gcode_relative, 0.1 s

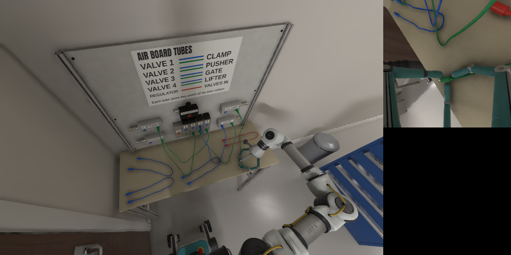R 450 -408 -9, -12 53 -84, 19 -82 -54, 25, tips 0 -18 167, 16 10 168, -18 10 168. Base. Head -16 53. Camera 219 -31 862, 57 -16 -80, -28 -96 -1

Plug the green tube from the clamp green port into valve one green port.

G91 G1 X-0.6 Y1.0 Z0.3 A0.0 B0.0 C3.0 S25.9
M100 (middle) 0.5 -1.0 0.0
